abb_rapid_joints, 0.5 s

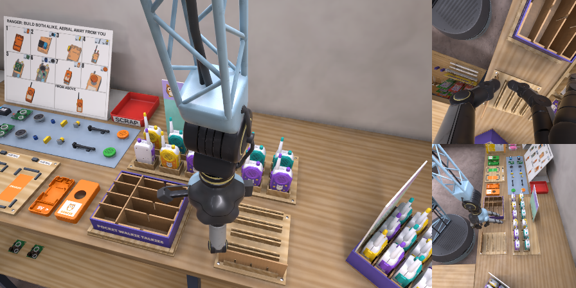R joints 3 40 10 122 -18 19 -26, 603 48 98, 1 1 -100, 68 73 2, 14, tips 0 -20 175, 30 125 157, 0 18 178, -30 125 157. Torso joints 605. Camera 341 -167 650, 57 48 -67, 66 -75 3
MoveAbsJ [3.4,39.8,9.8,121.6,-18.0,19.0,-25.9], vmax, fine, tool0;
g_MoveTo 14.2;
Set_thumb [0.0,-19.7,175.5];
Set_index [30.3,124.7,156.9];
Set_middle [0.0,17.8,178.5];
Set_ring [-30.3,124.9,156.6];
Set_torso [605.4];

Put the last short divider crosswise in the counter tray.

MoveAbsJ [6.5,44.2,5.5,117.7,-12.3,18.7,-18.8], vmax, fine, tool0;
g_MoveTo 14.7;
Set_thumb [0.0,-20.0,175.7];
Set_index [30.3,125.4,156.9];
Set_middle [0.0,17.7,178.5];
Set_ring [-30.3,124.5,156.7];
